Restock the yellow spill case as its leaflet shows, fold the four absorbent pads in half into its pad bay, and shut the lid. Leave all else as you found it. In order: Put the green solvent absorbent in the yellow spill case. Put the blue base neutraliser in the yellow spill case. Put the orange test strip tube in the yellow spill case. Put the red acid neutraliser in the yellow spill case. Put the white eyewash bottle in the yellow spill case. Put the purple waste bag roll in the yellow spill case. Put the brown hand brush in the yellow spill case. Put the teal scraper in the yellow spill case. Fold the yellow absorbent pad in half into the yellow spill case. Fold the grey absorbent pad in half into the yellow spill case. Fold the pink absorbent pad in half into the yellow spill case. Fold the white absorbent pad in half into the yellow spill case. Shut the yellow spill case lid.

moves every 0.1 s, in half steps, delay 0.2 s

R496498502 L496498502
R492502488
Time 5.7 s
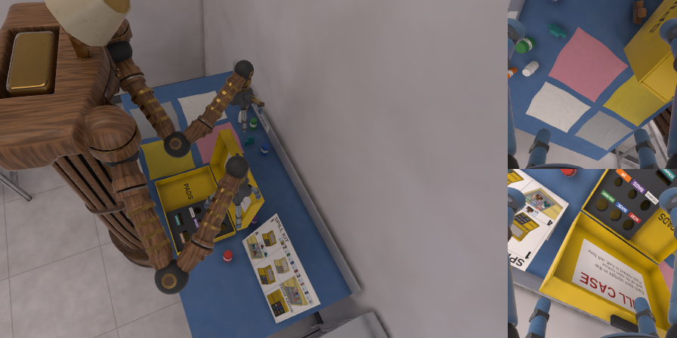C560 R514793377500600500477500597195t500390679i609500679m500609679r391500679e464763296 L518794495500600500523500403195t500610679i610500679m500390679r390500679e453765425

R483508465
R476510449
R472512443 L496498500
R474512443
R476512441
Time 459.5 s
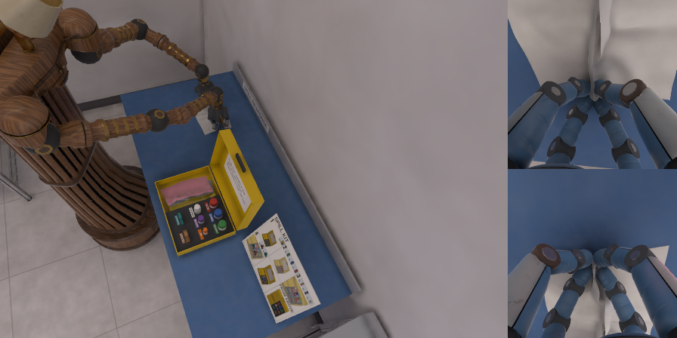C560 R492885543507600498409508541014t500487677i514501677m500520675r488500676e423785466 L470884591509599509459511409003t500513680i513498681m500490681r486498681e372788628

R492472493 L492474497
R492474495 L494476500
R492478493 L494478498500500502500
R494482496 L494484498e508488503
R494486496 L496488498
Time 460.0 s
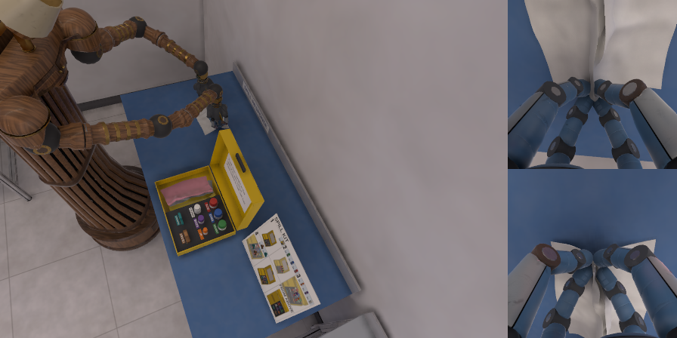C560 R491879542507600498409508541014t500487677i514501677m500520675r488500676e427784459 L469878591509599509459511409003t500513680i513498681m500490681r486498681e371786630

L498492498
hold
hold
R498496498
R498492498 L498494498
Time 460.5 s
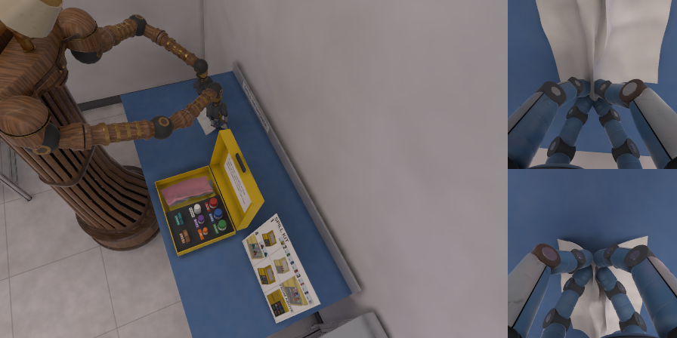C560 R490876542507600498409507541014t500487677i514501677m500520675r488500676e428783457 L469876591508599508459511409003t500513680i513498681m500490681r486498681e372784631

R496488498 L498488498
R494480496 L496480496
R495470492 L492472493
R489462485500502500500 L491462487500502500500
R481456479500506502500 L491456483502504500500
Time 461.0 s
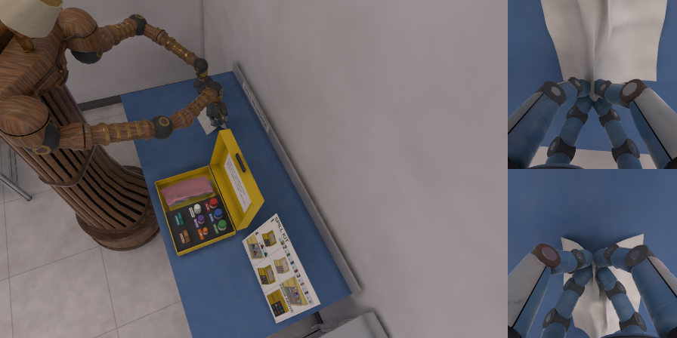C560 R490874542507600498409507541014t500487677i514501677m500520675r488500676e429783456 L469874591508599508459511409003t500513680i513498681m500490681r486498681e372783631

R476454470500510502500 L493454478502508500500e514476505
R470456464500512502500 L494454474500512502500e516472505
R464460462500516502500 L494458470500516502500e518474503
R461466459500518502500 L494464468500518502500
R455474455500520502500e511508449 L492472463500520502500
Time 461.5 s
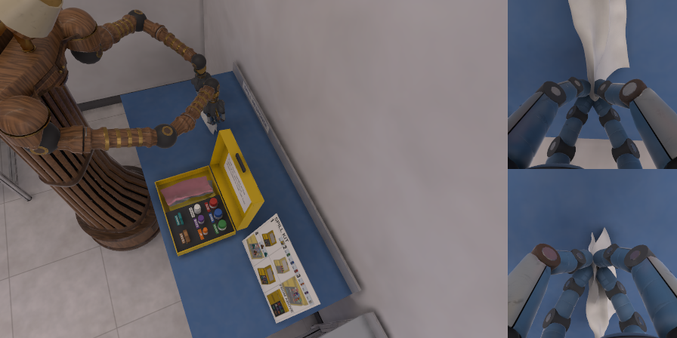C560 R486863536507600498412507547013t500487677i514501677m500520675r488500676e435782443 L467863586508599509454512412003t500513680i513498681m500490681r486498681e372777633

R451484453500522504500e507512446 L493480459502522502500
R449492449500522504500e503520448 L495490458502524502500
R445498446500524504500e498526446 L495496454500524502500
R443500446500526504500 L495498452500526502500
R442500444500528504500 L493498449502526502500
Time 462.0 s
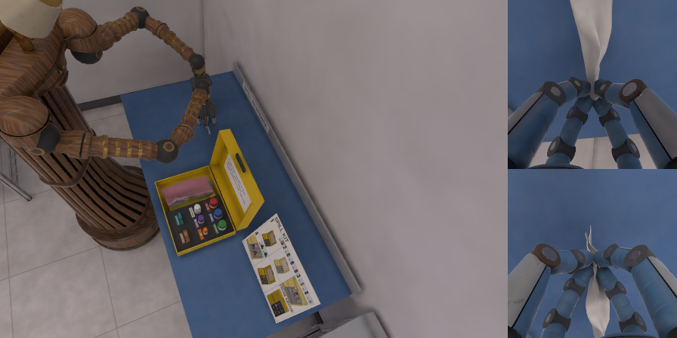C560 R474857524506600497423506563013t500487677i514501677m500520675r488500676e438786426 L466856576508599508437512423003t500513680i513498681m500490681r486498681e377773633

R439500446500528504500 L493498447502528502500
R439500448500530502500 L492496441502530502500e541490487
R439500450500530502500 L492498437502530502500
R437500450500530504500e485526455 L492500435502530502500
R435500450500532504500e495504452 L492500435502530502500
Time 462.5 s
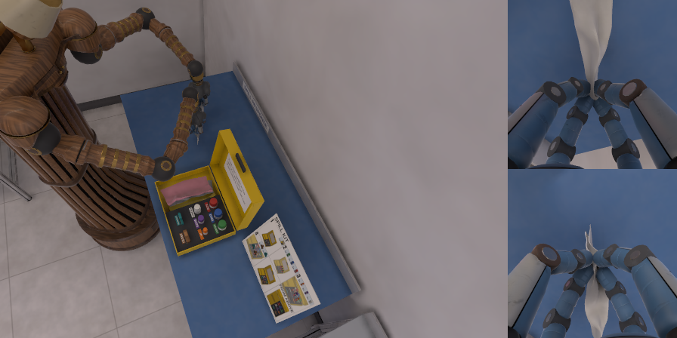C560 R459857510504600498442504581013t500487677i513501677m500520675r488500676e435795409 L465856562509599507419511442003t500513680i513498681m500491681r486498681e385771630

R435500450500532502500e497498450 L490498435502530502500
R435500452502530502500e499490450 L490496433502530502500
R435500452502530504500e497490452 L492496431502530500500
R437500454500530504500e501484456 L492496431502530500500
R439500456500530504500e497494460 L491496429502530500500
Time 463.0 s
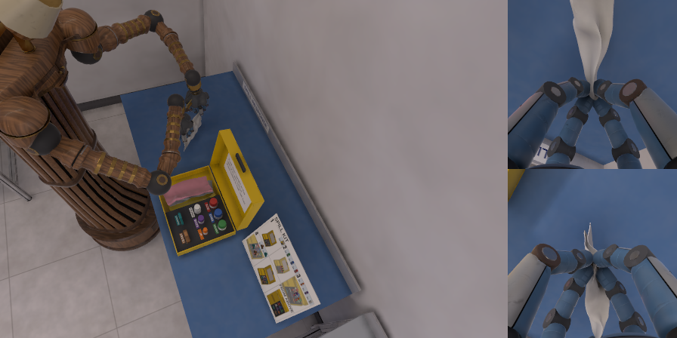C560 R442857497503600499467502595013t500487677i513501677m500520675r489500676e433798394 L463856545509599507406510468003t500513680i513498681m500491681r486498681e398770624

R441500458500530502500e486510463 L489496429502530500500
R442502462502530502500e490500465 L489498429502528500500
R446502466502528502500e496490468 L486500431502528500500
R450502469500528502500e490504473 L484500433502528500500
R454504471500526502500e481520477 L486500435502526500500
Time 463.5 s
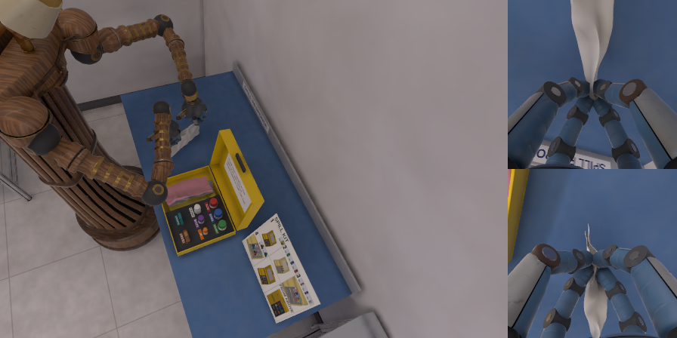C560 R426857486502600500495500600013t500488677i512501676m500520675r489500676e431797382 L461856526510599507401511495003t500513680i513498681m500491681r486498681e412770615

R458502473500524502500e485514477 L486502437502524500500
R462502475500522500500e499490478 L486502441502522500500
R463502478500522500500e503484480 L487500447502522500500
R467502480500520502500e495500482 L489500451500520500500
R471502484502518502500e487512485 L489500455500518500500
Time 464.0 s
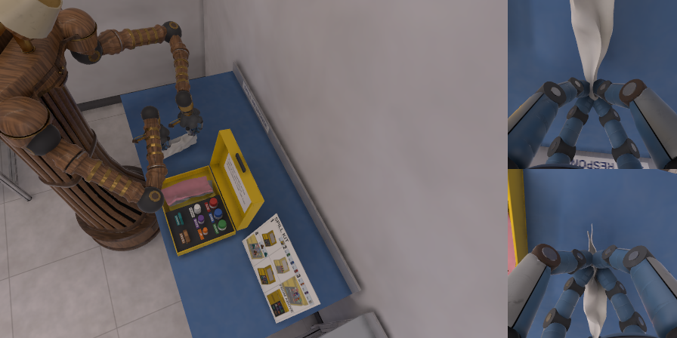C560 R414858478502600500519499598013t500488676i511501676m501520675r489500676e428798376 L458857509512599506402510520002t500513680i513497681m499491681r486498680e424770604

R475502488502516500500e485516489 L489500459502516500500
R479502491500512500500 L490500463502514500500
R486500493500508500500 L494500474500510500500
R492500497500504500500
L498498498
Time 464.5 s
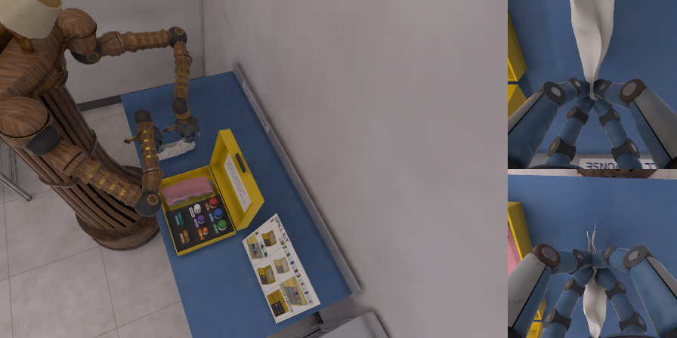C560 R407859474501600501535499594013t500488676i511501676m501520675r489500676e425800373 L455857497512599506407509536002t500513680i513497681m499491680r486498680e431770594

R498498500
hold
hold
R498500498 L498498498
hold
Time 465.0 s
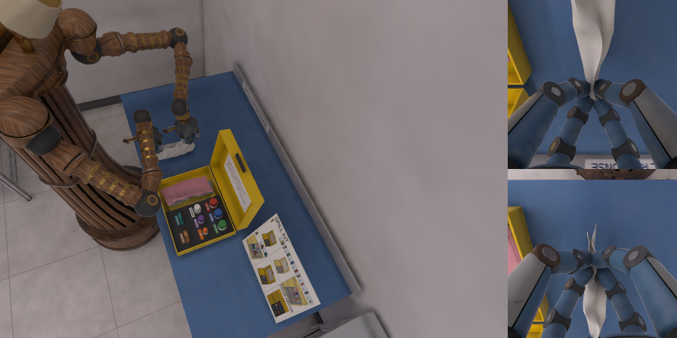C560 R407859474501600501537499593013t500488676i511501676m501520675r489500676e425801373 L455857496512599505408510537002t500513680i513497681m499491680r486498680e432770594

hold
R498500500
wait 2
R501502488 L501502490502500498500
R505506478 L503506482
R510510471502500500500 L508510472
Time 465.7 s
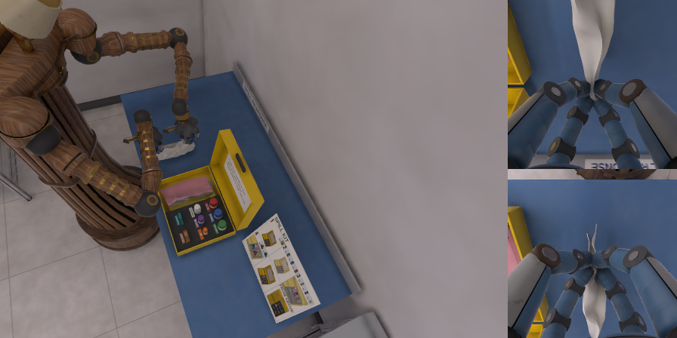C560 R407859474501600501537499593013t500488676i511501676m501520675r489500676e425801373 L455857496513599505408510537002t500513680i513497681m499491680r486498680e432770594

R512512469502500502500 L510512467502500500500
R514512465 L511514461
R516514463 L513514461502500498500
R517514461502500500500 L513512461502500498500e525504454
R517514461502500502500 L513512459
